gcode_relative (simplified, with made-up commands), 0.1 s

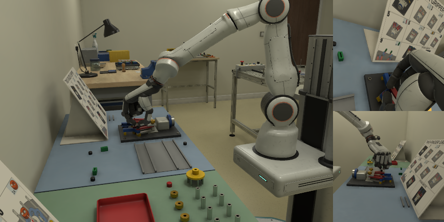R 554 -254 877, 3 2 -100, 71 -71 0, 2, tips 25 49 155, 26 81 156, 9 64 90, -14 60 81, -32 59 74. Base. Camera 765 870 1264, -28 -92 -28, -96 29 -2

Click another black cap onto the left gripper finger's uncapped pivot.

G91 G1 X0.4 Y0.2 Z2.9 A0.0 B0.0 C0.0 S7.1
M100 (index) 0.0 1.4 0.0
M100 (middle) 0.0 0.0 4.9
M100 (ring) 0.0 -2.0 3.0
M100 (little) 0.9 -1.8 2.0
